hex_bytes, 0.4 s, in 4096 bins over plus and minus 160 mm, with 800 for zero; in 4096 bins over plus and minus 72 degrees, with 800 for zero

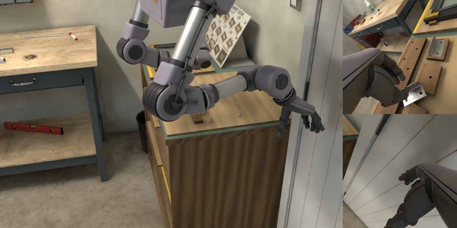R 357 670 1012, 2 100 -9, 91 2 40, 96, tips 15 -12 123, 26 105 124, 5 106 125, -16 106 122, -40 102 103. L 5 768 1576, 0 100 0, 88 0 -48, 18, tips 15 -31 124, 22 -63 125, 5 -64 126, -11 -40 66, -27 -37 59. Base. Camera 843, -2 51 86, 100 4 0

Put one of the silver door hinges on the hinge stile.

8008008008008008000008008008008008008008008008008008008008008008008047E58E87FB7F486BD938057E97FD7FC82F80380082E806800800800800800800800800800
